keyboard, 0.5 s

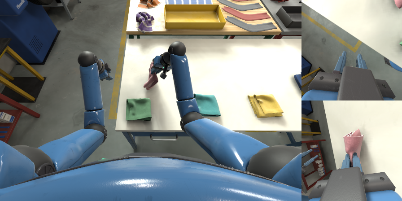R 19 619 520, -43 88 21, 90 42 8, 11. L -247 643 514, 10 92 37, 35 32 -88, 33. Base. Head 0 62. Camera 1543, 0 88 47, 100 0 0

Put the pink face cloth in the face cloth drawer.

R> d41 r41 s19 i3 e1 j3 x4
